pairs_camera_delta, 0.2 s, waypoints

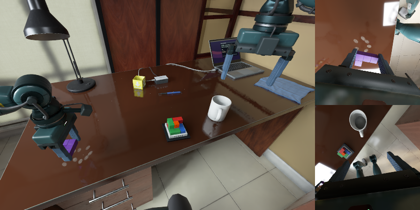R 257 -79 387, 0 79 62, 95 20 -25, 110. L -270 133 424, 1 78 62, 9 62 -78, 60. Base. Camera 443, 0 -78 -62

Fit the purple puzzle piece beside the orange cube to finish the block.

R: position x=+0 y=+0 z=+0 | L: position x=+40 y=-17 z=+1 rotation rx=+0.0 ry=+7.4 rz=+5.9 grip=-10 | base forward=+0 left=+0 turn_left=+0.0
